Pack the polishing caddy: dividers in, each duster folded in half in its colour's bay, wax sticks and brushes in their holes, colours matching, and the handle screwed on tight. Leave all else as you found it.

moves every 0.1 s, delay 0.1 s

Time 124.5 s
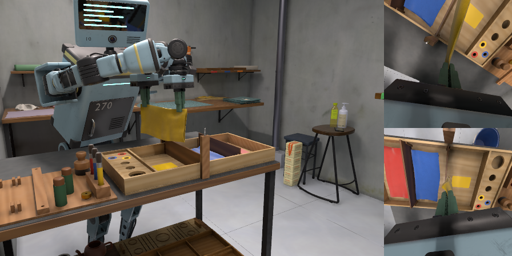C512 R489540509505600493433498425003e411503512 L453540542501600497434499425003e488499610

R504500478497509497500 L515501488498510498500
R504500477497510496500 L517501488498510498500
R504501478496510496500 L518502488498510498500
R504502479496510496500 L518502489498510498500
R505503480497510496500 L517503490498510498500
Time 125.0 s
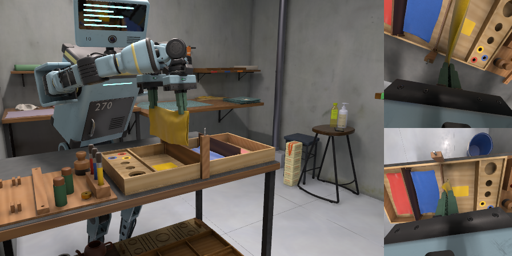C512 R491540497509598485421498439003e411502512 L462541535504600494421499439003e487500609

R505505482497510496500 L517505491499510498500
R507510489497507497500 L516510495499507498500
R509515496497503498500 L513515500498503499500
R509518502497501498500 L511517504
R508518503 L508518504499501499500
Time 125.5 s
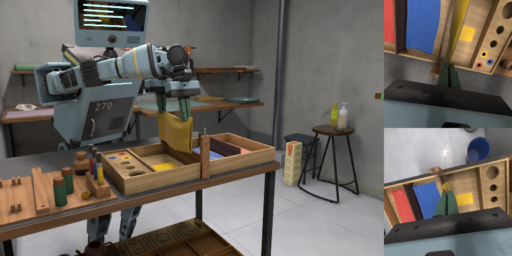C512 R495545491513597479414500449003e413505513 L470546533506599490414500448003e489503610

R505520502 L505519502
R504521501 L502521502
R503521501 L502522501
R501521502 L502520501
R499520501 L499520500
